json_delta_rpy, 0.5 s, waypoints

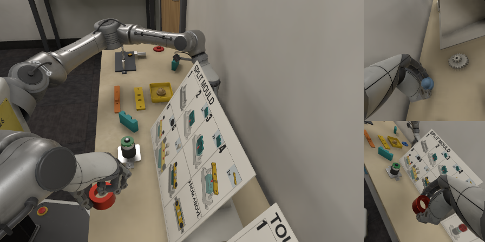R 430 -100 154, 0 -1 -100, 71 71 0, 45, tips 13 18 134, 26 79 136, 7 79 135, -12 47 60. L 649 451 16, 0 0 -100, -70 71 0, 32, tips 14 -25 134, 25 -74 135, 7 -73 135, -11 -44 68. Camera 602 -385 625, -4 75 -66, 100 8 4

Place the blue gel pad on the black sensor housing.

{"right": {"position": {"x": 0.0, "y": -0.1, "z": 0.2}, "grip": 0.28, "thumb": {"thumb_x": -3.0, "thumb_y": 22.0, "thumb_z": -5.0}, "index": {"index_x": -1.4, "index_y": -11.8, "index_z": -2.6}, "middle": {"middle_x": -0.1, "middle_y": -10.3, "middle_z": -2.7}, "ring": {"ring_x": 0.5, "ring_y": -0.6, "ring_z": 0.1}}, "left": {"position": {"x": 0.3, "y": 0.5, "z": 12.1}, "grip": 0.13, "thumb": {"thumb_x": 0.1, "thumb_y": -9.3, "thumb_z": -1.1}, "index": {"index_x": 0.0, "index_y": 6.2, "index_z": -0.8}, "middle": {"middle_x": 0.0, "middle_y": 4.2, "middle_z": -1.4}, "ring": {"ring_x": 0.0, "ring_y": -1.1, "ring_z": -5.1}}}
